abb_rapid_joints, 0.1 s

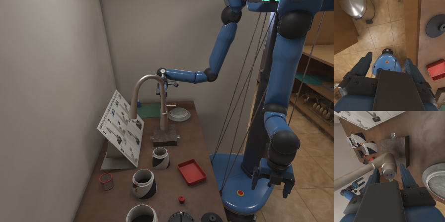R joints 17 9 92 45 -98 7, 518 -187 164, 20 68 -71, -20 -68 -71, 58. L joints 50 8 102 0 -110 1, 331 520 147, 0 0 -100, 78 -62 0, 94. Torso joints 727. Base. Camera 803 867 780, -24 -82 -51, -95 30 -4
T_ROB_R: MoveAbsJ [17.2,8.9,92.1,45.4,-98.3,7.2], vmax, fine, tool0;
T_ROB_R: g_MoveTo 58.0;
T_ROB_L: MoveAbsJ [50.4,7.6,102.4,-0.1,-110.1,1.1], vmax, fine, tool0;
T_ROB_L: g_MoveTo 94.0;
Set_torso [726.8];
Set_base [0.0,0.0,0.0];

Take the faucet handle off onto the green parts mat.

T_ROB_R: MoveAbsJ [17.3,9.0,92.0,45.5,-98.3,7.2], vmax, fine, tool0;
T_ROB_R: g_MoveTo 50.0;
Set_base [0.1,-0.1,0.0];
